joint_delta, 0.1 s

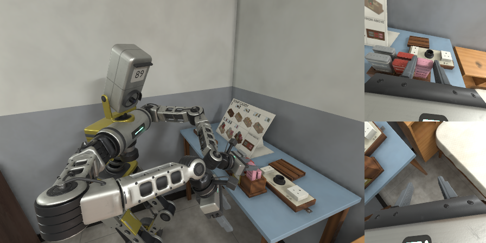R joints 112 56 -112 109 -101 61 52, 522 -236 151, 49 8 -87, 9 -99 -4, 62. L joints 94 -3 -110 70 37 -97 -71, 615 45 152, 76 52 -38, 55 -83 -5, 41. Torso joints 327. Base. Camera 510 -626 628, -26 89 -38, 96 26 -5

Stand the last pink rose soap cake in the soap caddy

L492509501493519526502488 B500500500
